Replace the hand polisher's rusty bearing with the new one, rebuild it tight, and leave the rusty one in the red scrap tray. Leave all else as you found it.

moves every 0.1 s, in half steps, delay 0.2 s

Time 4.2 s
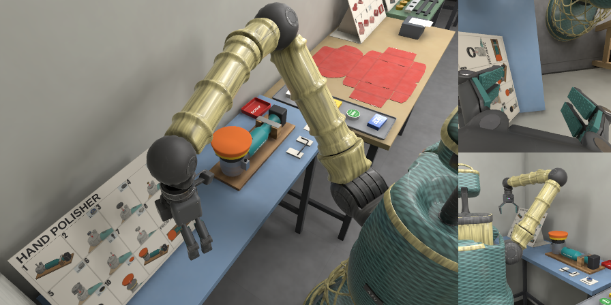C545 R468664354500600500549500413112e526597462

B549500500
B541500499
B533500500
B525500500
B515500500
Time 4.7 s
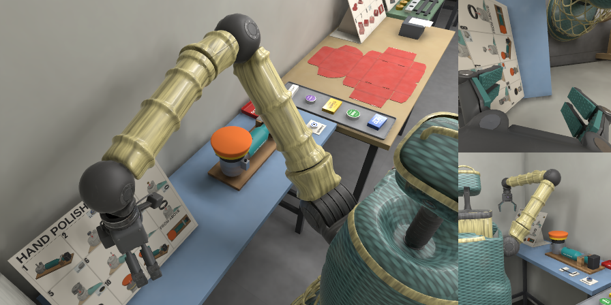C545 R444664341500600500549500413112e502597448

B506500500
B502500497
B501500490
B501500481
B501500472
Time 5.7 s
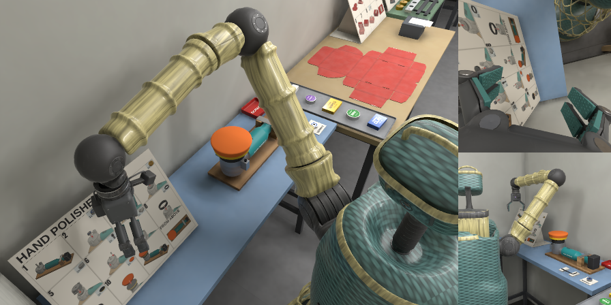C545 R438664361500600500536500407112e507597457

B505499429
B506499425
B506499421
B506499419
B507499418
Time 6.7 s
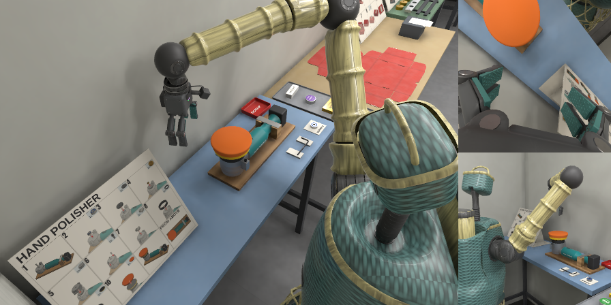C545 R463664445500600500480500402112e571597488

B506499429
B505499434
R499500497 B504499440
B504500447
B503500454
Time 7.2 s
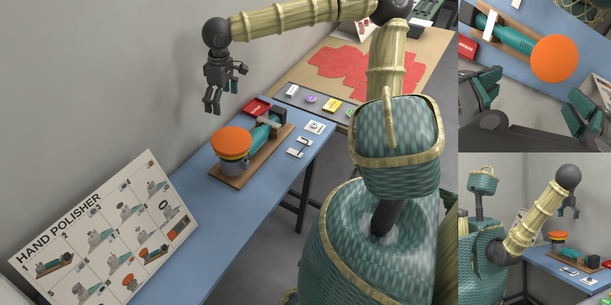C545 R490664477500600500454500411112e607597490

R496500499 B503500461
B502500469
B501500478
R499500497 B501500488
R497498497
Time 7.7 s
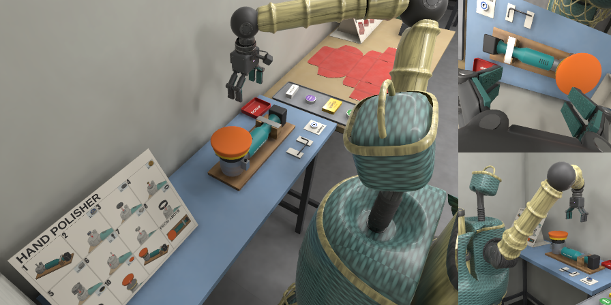C545 R508664491500600500442500419112e627597486

hold
hold
hold
hold
hold
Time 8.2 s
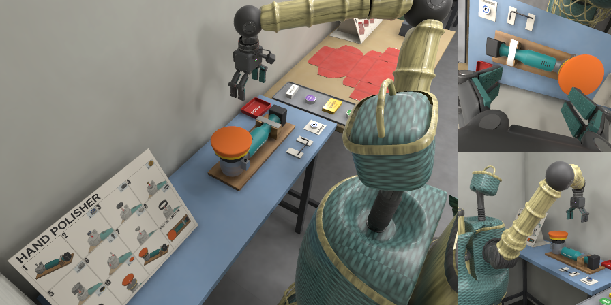C545 R510664492500600500441500420112e630597485

hold
R500498481501500503500e506506506
R500498458503502503500e512510510
R501498435505504506500e513512510
R500498418506504508500e511512512
R498498411506504508500e504520522
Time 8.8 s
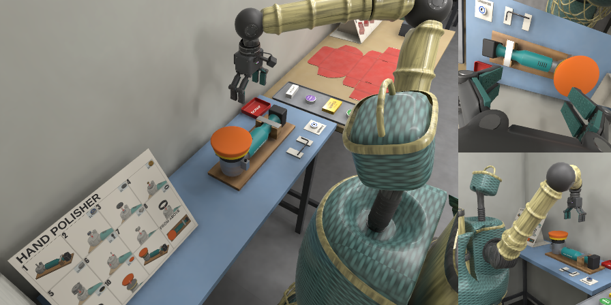C545 R510663486498600502440500420112e631598486

R496496411506504508500e492528537
R495496410505504510500e482532543
R497496409505502510500e474530542
R497496409506502508500e463528539
R495496415504504508500e454524534
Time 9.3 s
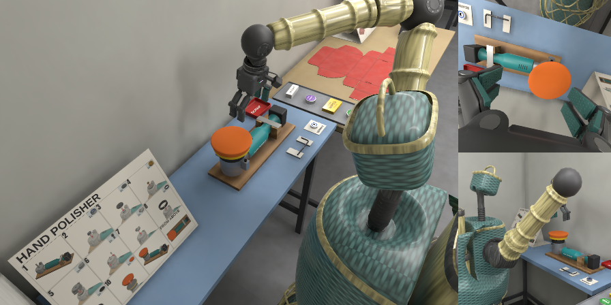C545 R509663462490599509437501423112e630603492

R494498431502504507500e458518527
R497498451503502505500e467512519
R498500472e480508510
Re494504505
hold
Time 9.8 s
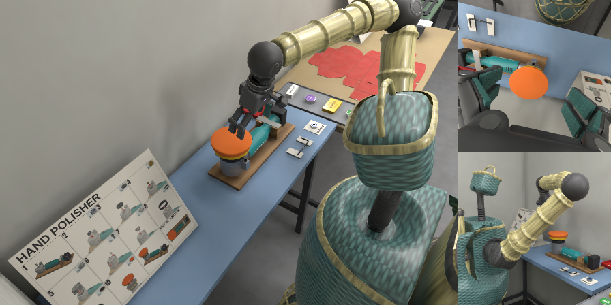C545 R509662444484598514435501424112e620608499

hold
R488498484501500503500e480500504
R475496465505502506500e455496503
R461496444506504506500e441474480
R456494427508504507500e439454454
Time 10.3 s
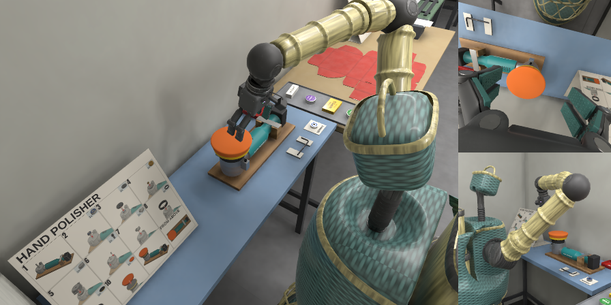C545 R507662441483597515435500424112e618608500

R454492421510504509500e441446440
R453490422509504511500e444446437
R452490424507502511500e446448433
R452492424508502509500e445452428
R451492422510504509500e431468441
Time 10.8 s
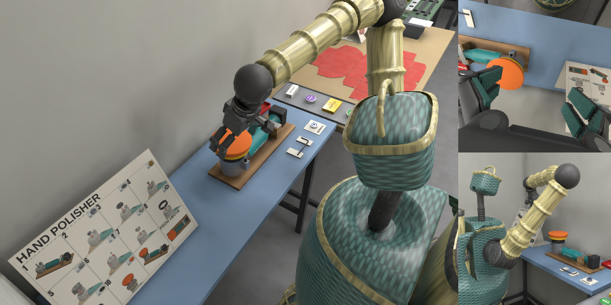C545 R495660423477594524431501427112e602597488

R450492424509504511500e421480452
R448494425507504511500e428478442
R449496423509504511500e440470423
R452494420510504509500e447468414
R452492424510502509500e452470414
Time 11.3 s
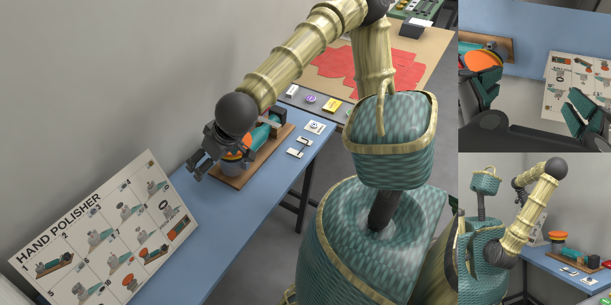C545 R481658402470590532429501430112e583587471

R453494429510502509500e439488433
R453494429509504511500e429502444
R451494430507504511500e439498435
R451494430509504511500e454490419
R452492426509502511500e460488408
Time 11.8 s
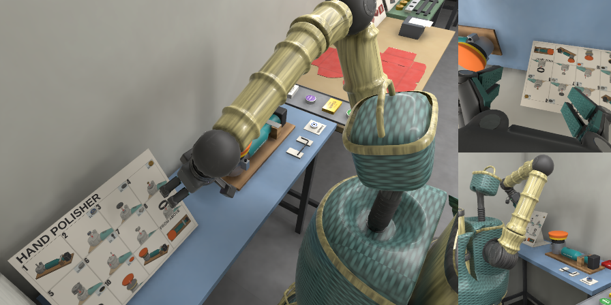C545 R468656382464584541426501433112e566583450

R450492424510502509500e457496411
R450492424510504509500e435514432
R454492427509504511500e436518436
R461496444508502509500e460510439
R473496458505500506500e481504448
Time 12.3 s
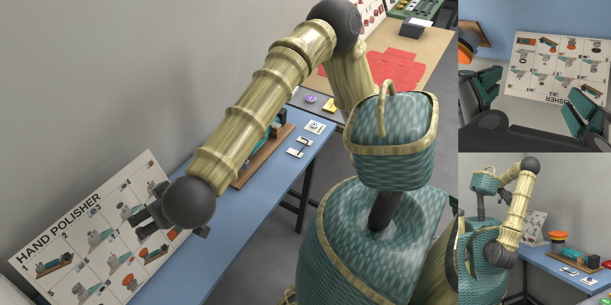C545 R455654361459576550423501436112e552582428

R488496479503500505500e492502472
R495498494e499500491
hold
hold
B499500500
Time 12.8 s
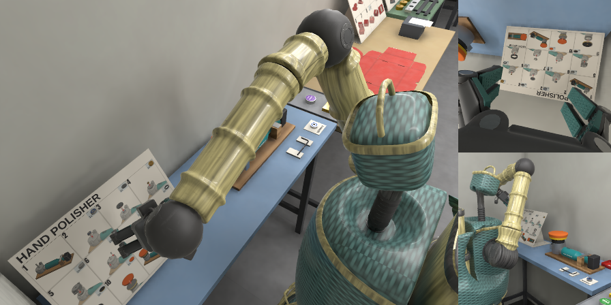C545 R450653354457573553422500437112e546584417

B491500500
B476500500
B462500500
B453500500
B450500499
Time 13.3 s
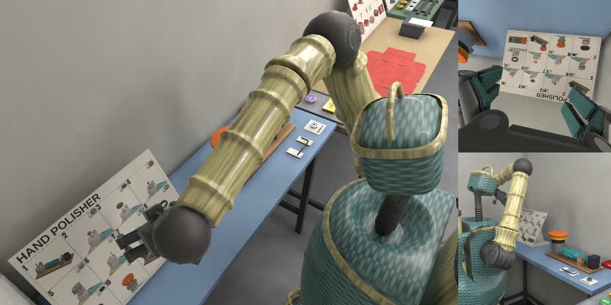C545 R455654350457573553423500437112e549584414

B454500499
B464500500
B479500500
hold
hold
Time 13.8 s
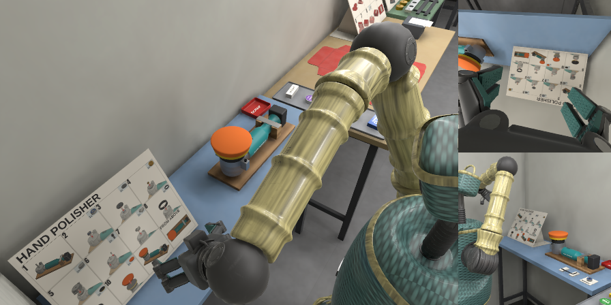C545 R474653336456573553423499437112e569584400

hold
hold
hold
hold
hold
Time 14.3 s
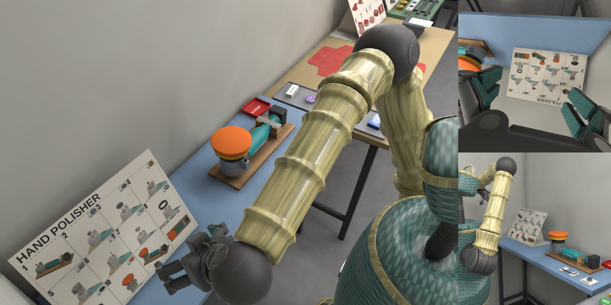C545 R474653336456573553423500437112e570584399

hold
hold
R500496500
R500490500e500490500
R500482500e500482500
R500476500e498474499
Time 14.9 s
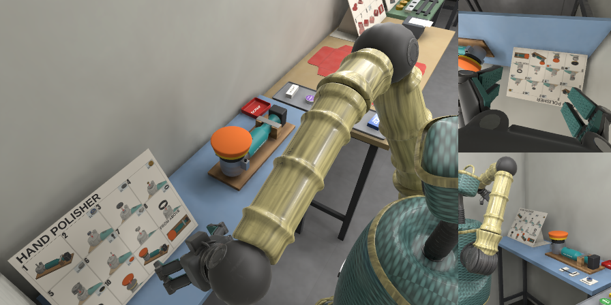C545 R474653336456573553423500437112e570584399

R500472500e498470499
R500466500e500464500
R500460500e500460500
R500452500e502456501
R501446498e504454499
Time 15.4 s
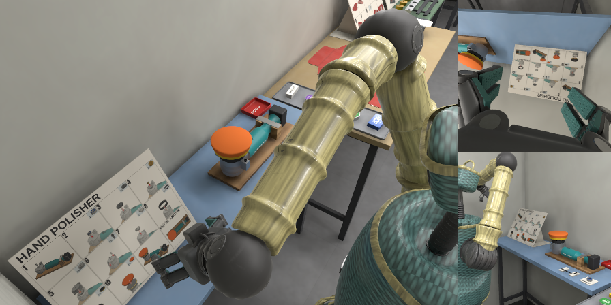C545 R474647336456573553423500437112e570576399

R503448499e504456499
R500456500e502458501
R499460502e500460500
R500460500e500460500
R501460498e500460500
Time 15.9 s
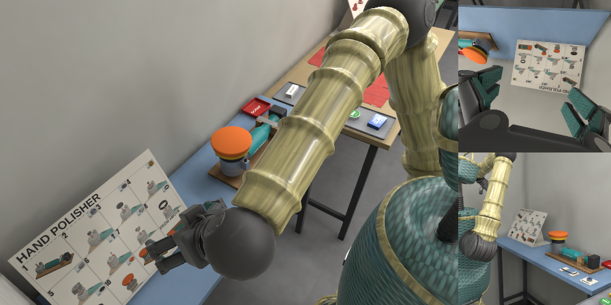C545 R474633336456573553423499437112e571565399

R500462500e498460499
R500460500e500458500
R500456500e500458500
R500458500e500458500
R500458500e500458500
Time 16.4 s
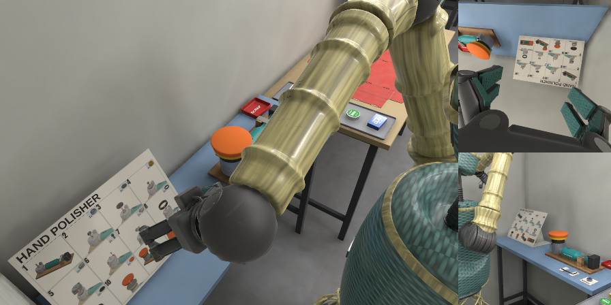C545 R474622336456573553423500437112e571554399

R500458500e500458500
R500460500e500458500
R500458500e500458500
R500456500e500458500
R500458500e500458500
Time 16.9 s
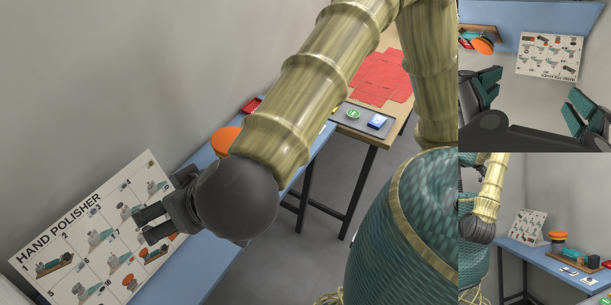C545 R474612336456573553423500437112e571542399

R500460500e500458500
R500458500e500458500
R500458500e500458500
R500458500e500458500
R500458500e500458500
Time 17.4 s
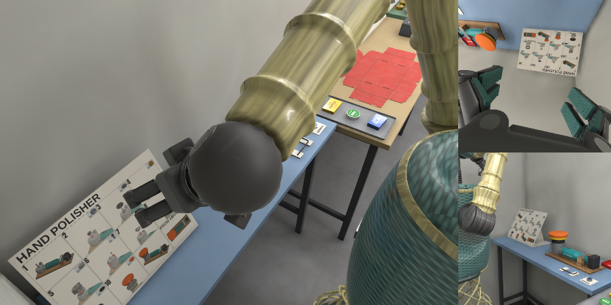C545 R474599336456573553423500437112e571531399

R501458498e500458500
R501456498e500458500
R500458500e500458500
R502458501e500458500
R502458501e500458500
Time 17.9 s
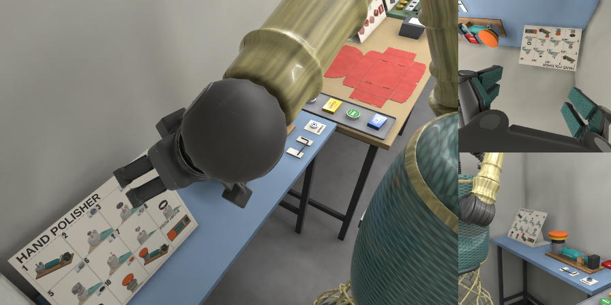C545 R474589336456573553423500437112e571520399

R500458500e500458500
R500458500e500458500
R500460500e500458500
R500458500e500458500
R500458500e500458500
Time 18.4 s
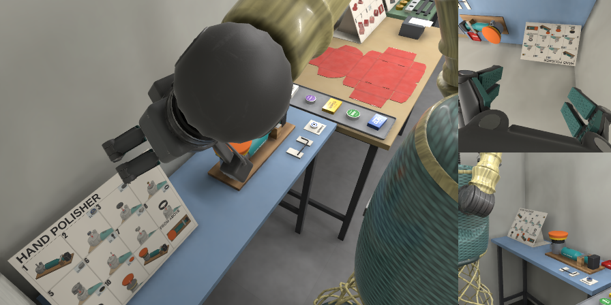C545 R474576336456573553423500437112e571508399

R500460500e500458500
R500460500e500458500
R500458500e500458500
R500456500e500458500
R500458500e500458500
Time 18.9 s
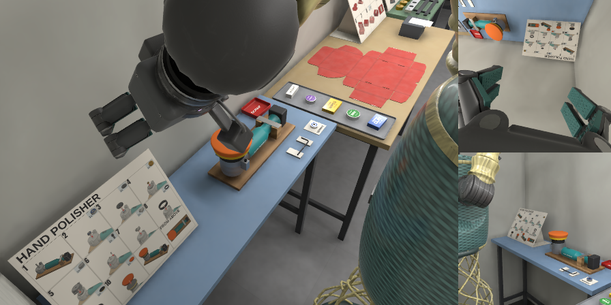C545 R474565336456573553423500437112e571497399

R501464498e498460499
R501472498e496464501
R500480500e496472501
R500486500e498484499
R500492500e500494500
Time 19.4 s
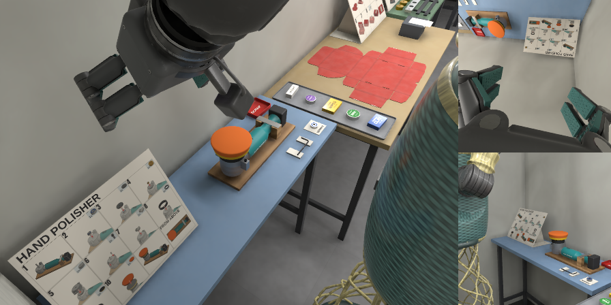C545 R474555336456573553423500437112e570486399

hold
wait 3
R500500500
R497502501498498499500
R496506501496496499500
R493508502495496496500
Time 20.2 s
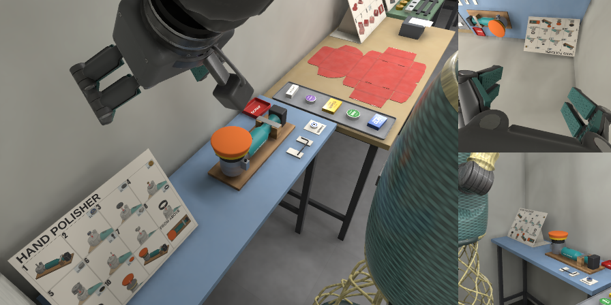C545 R474553336456573553423500437112e570484399

R491512501495494496500
R491514501493494496500
R491516501493492496500
R489520503490490497500e492508525
R487524502489490496500e492508527
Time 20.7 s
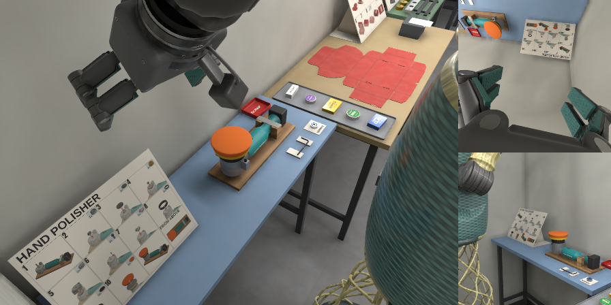C545 R472556337456576547425499433112e568485403

R485524502487488494500e485512533
R483526501487486494500e484516539
R483530501485486495500e483520541
R485532500483486495500e482522545
R485532500483484495500e481524548
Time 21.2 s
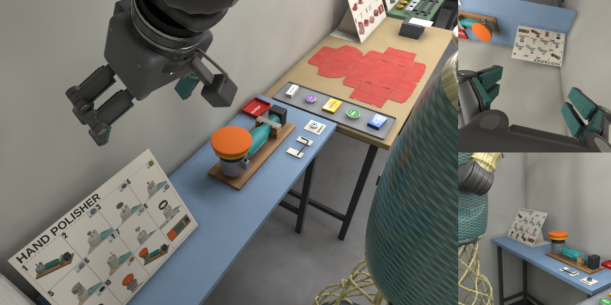C545 R468563337456583535433495426112e564488411

R484532499480482496500e480526550
R482536498478482495500e479530552
R484536499478482495500e478534556
R484536497478482497500e478538558
R485538495476482497500e478540558
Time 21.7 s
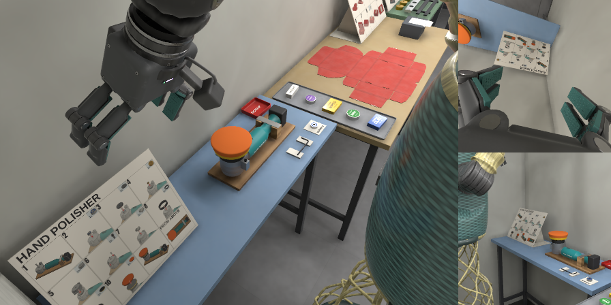C545 R464572337456589513444485419112e559495424

R485538495473482498500e479544560
R484538497473482500500e480548563
R486538498473480500500e480552565
R489536496470480501500e482556566
R489536495470482503500e482560566
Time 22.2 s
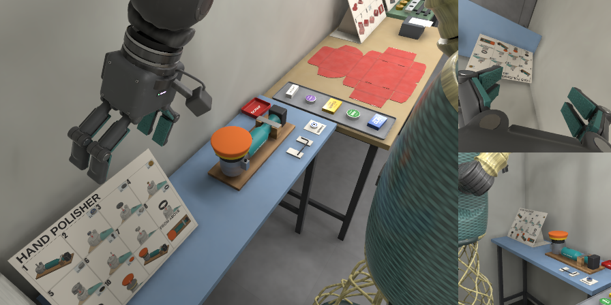C545 R460582336458590486457467416112e553506439

R490534497470484503500e484564566
R492532498467484504500e485568567
R492532500467486506500e487572567
R491530501466488508500e490576566
R492528504466488508500e492580565
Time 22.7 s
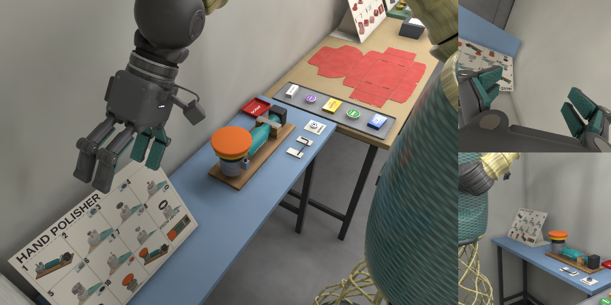C545 R457592335460580456472443422112e549522456

R493526508465490510500e495584563
R495526511465492512500e497586562
R494526513465496512500
R495524517464498514500
R496524520466500515500e509594553
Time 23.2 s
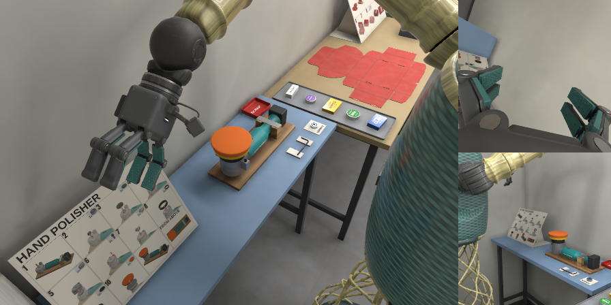C545 R455599336460559430485420442112e547543473

R496524526466504515500e514588548
R499524529466506515500e516594549
R500526534468508515500
R498528539468512515500
R499530544470514516500e525602539
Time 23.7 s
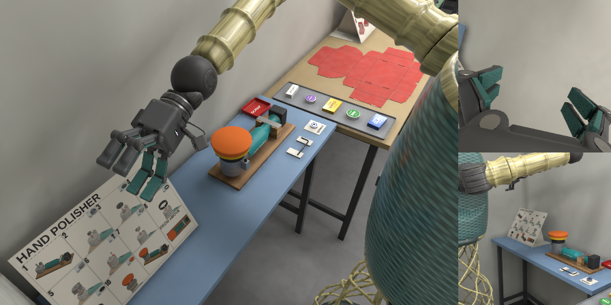C545 R454606342453528417496405470112e549567487

R502530547470516516500
R505534552471520514500
R507538557473522513500e537592530
R511540558475524513500e542596528
R513542560477526512500e545596524
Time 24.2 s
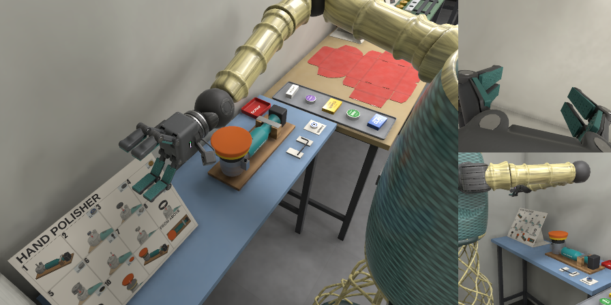C545 R454614355439498421508400497112e557592497

R516544564480528510500e548590521
R517550566481530509500e549588517
R521552565481530507500e550584514
R526556565484530505500e551580510
R529558568486532504500e554576508
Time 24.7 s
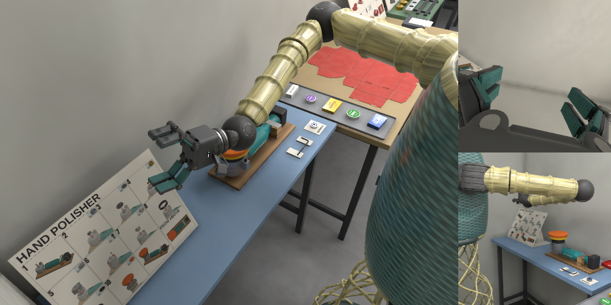C545 R458625372423477440519403513112e569616503

R534558567487534502500e555572507
R538560566489534501500e556570503
R540562565492534500500e556564501
R545562562492534498500e557560499
R548562561493534496500e558558497
